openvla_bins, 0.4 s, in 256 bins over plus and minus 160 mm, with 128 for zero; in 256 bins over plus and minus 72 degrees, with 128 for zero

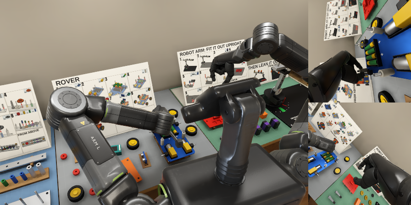R 245 -82 805, -1 77 64, -65 -49 58, 17, tips 15 24 124, 15 69 126, 6 44 74, -10 40 66, -21 40 59. L 0 92 939, -50 35 79, -59 54 -61, 3, tips 15 -33 124, 16 -56 126, 7 -45 63, -10 -43 56, -22 -42 50. Base. Camera 758, 0 -77 -64

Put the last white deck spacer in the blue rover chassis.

128 128 128 128 128 128 48 128 128 128 128 128 128 128 128 128 128 128 128 128 128 128 128 128 128 128 128 128 18 127 134 129 127 122 129 128 128 128 128 128 128 128 128 128 128 128 128
